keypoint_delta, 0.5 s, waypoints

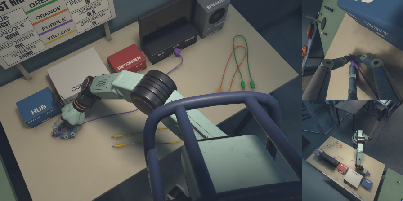R -394 1092 378, -64 61 -47, 49 79 36, 15, tips 0 -15 147, 13 7 147, -14 8 146. Base. Camera 1113, -2 90 43, 100 2 0

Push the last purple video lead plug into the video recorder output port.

R500500500507512505493489494t500506498i492496497m508496497 B500500500
